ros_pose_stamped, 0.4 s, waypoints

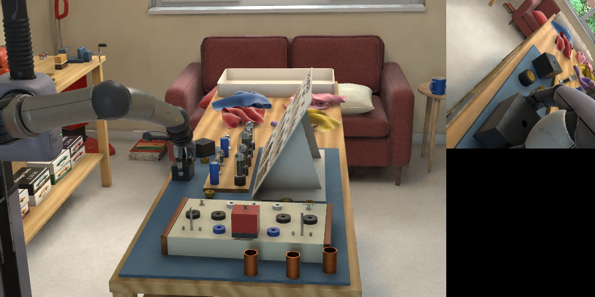R 433 145 34, 0 0 -100, 8 100 0, 50, tips 12 9 105, 20 71 106, 5 71 105, -8 34 53. Base. Camera 804 -1705 718, -13 94 -31, 99 13 -3
pose: {position: {x: 0.4334, y: 0.1454, z: 0.0339}, orientation: {x: -0.042, y: -0.999, z: 0.001, w: 0.002}}
gripper: {position: 0.0499}
thumb: {thumb_x: 0.0124, thumb_y: 0.0088, thumb_z: 0.1047}
index: {index_x: 0.0202, index_y: 0.0712, index_z: 0.1056}
middle: {middle_x: 0.0052, middle_y: 0.0713, middle_z: 0.1054}
ring: {ring_x: -0.0082, ring_y: 0.0341, ring_z: 0.0525}
base: {forward: 0.0000, left: 0.0000, turn_left: 0.000}

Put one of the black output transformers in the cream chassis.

pose: {position: {x: 0.4361, y: 0.1416, z: 0.1230}, orientation: {x: -0.115, y: -0.993, z: 0.001, w: 0.000}}
gripper: {position: 0.0347}
thumb: {thumb_x: 0.0155, thumb_y: 0.0461, thumb_z: 0.0945}
index: {index_x: 0.0180, index_y: 0.0510, index_z: 0.1025}
middle: {middle_x: 0.0052, middle_y: 0.0527, middle_z: 0.1004}
ring: {ring_x: -0.0082, ring_y: 0.0341, ring_z: 0.0495}
